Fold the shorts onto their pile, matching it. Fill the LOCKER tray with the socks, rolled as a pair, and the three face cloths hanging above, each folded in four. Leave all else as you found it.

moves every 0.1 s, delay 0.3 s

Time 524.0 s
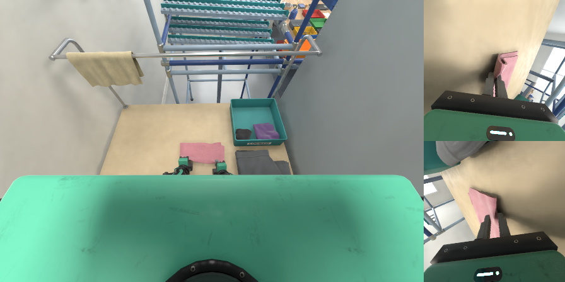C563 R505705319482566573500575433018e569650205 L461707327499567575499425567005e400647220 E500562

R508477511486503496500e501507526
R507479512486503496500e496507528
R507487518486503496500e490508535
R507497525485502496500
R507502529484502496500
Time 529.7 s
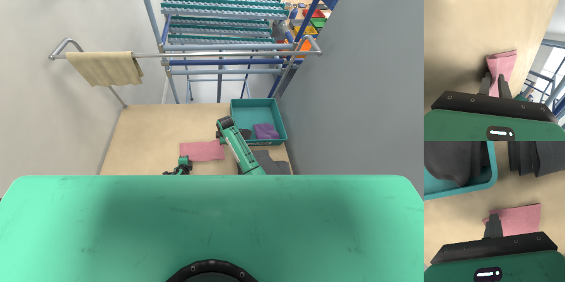C563 R515702352500600505501505400000e554651264 L461706328500567575499425567018e400647220 E500562

L500498488
L501498485
L501498485e496497493
L501498485
L501498487
L501499491
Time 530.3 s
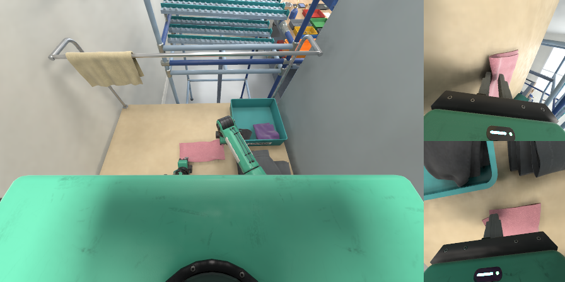C563 R515702352500600505501505400000e554651264 L461705323500567574499426567018e399646217 E500562

hold
hold
hold
R495497497500493500540 L496495502500500500532
R490494495500486500540 L491490504
R488493494500483500540 L488489505501500500500
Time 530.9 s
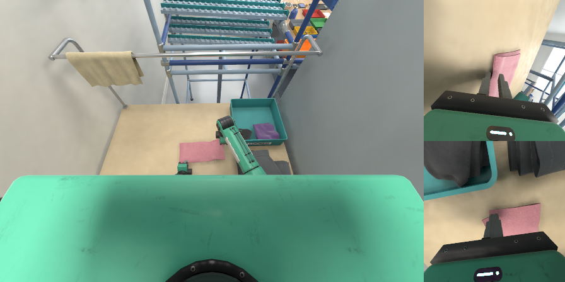C563 R515702352500600505501505400000e554651264 L461705319500567575499425567018e398645214 E500562

R487493494500482500540 L488489505
R487493494500482500540 L489489504
R488494494500483500540 L489489505501500501500
R488494494499483500529 L490489505
R488494494499483500500 L490489505501500500500
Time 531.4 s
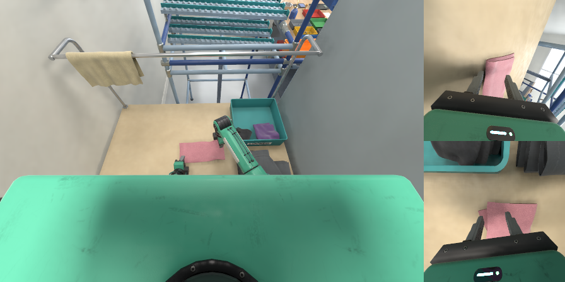C563 R510700350499600505525505403059e555651265 L456701321500566575499425566050e393643215 E500562

R488493494500483500500e505497509 L489488505
R488493494500483500500 L489488505501500500500
R488494494499483500500 L490489505
R488494494499483500500 L490489504501500500500
R488497495500483500500 L489489504
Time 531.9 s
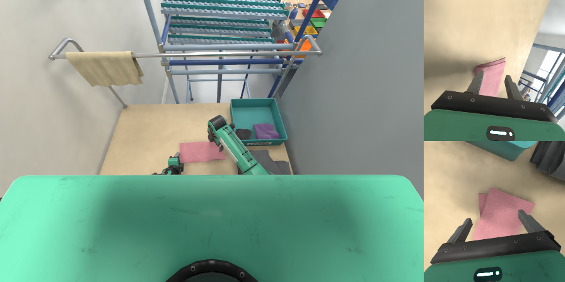C563 R503697347498600504554504416108e557650268 L450695324499565576499424565050e388640216 E500562

R489501494500483500500 L489489504501500500500
R489502494499483500500 L490488504
R488502495499483500500 L489488504501500500500
R488502495500483499500 L489489505
R488502494500483499500 L489489505501500500500
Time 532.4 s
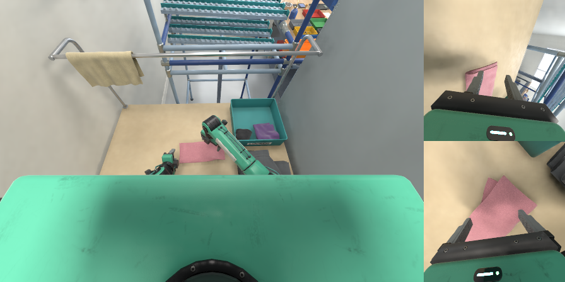C563 R497695344498600502578503438108e558648272 L444689327500564577499423564050e382637218 E500562

R488502494500483500500 L490489504
R488501495500483500500 L490489504501500501500
R489501495500483500500 L490488505
R489502494500483499500 L489488505501500500500
R489502494500482499500 L489489505
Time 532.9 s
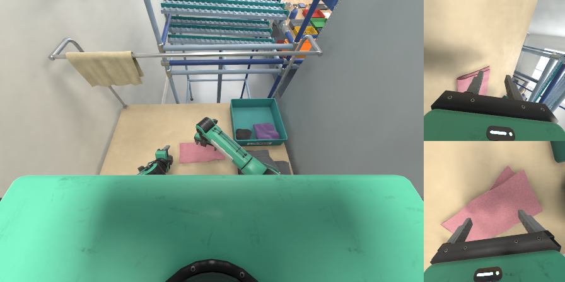C563 R490697342499600501594502467108e557647276 L438684330500563578499422563050e376633220 E500562

R489501495500484500500 L491490504501500500500
R494501497499490500500 L495492502
R499500498e500497505 L499496500
Re502498504
hold
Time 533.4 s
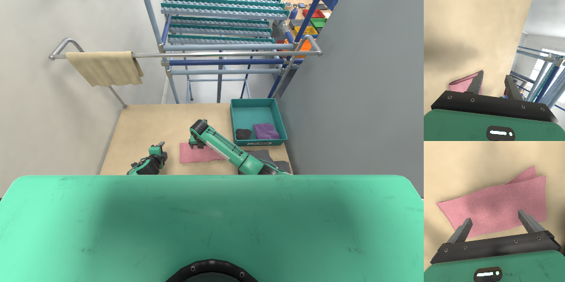C563 R484698340500600501600500496108e555645279 L432679333500562578500422562050e371629221 E500562

hold
hold
hold
L501499498
hold
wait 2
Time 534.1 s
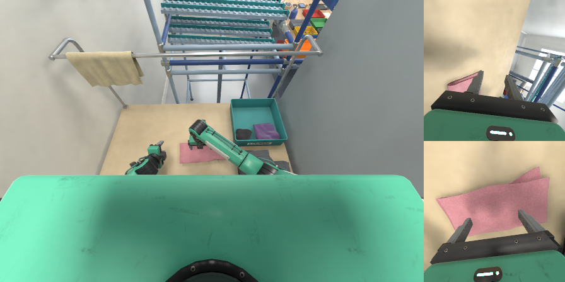C563 R483698339500600500600500501108e556644281 L431677333500562579500421562050e370629222 E500562

R501506498501498500500
R501513497501497500500
R501516497500496500500
R501515498500496500500
R501509498
hold
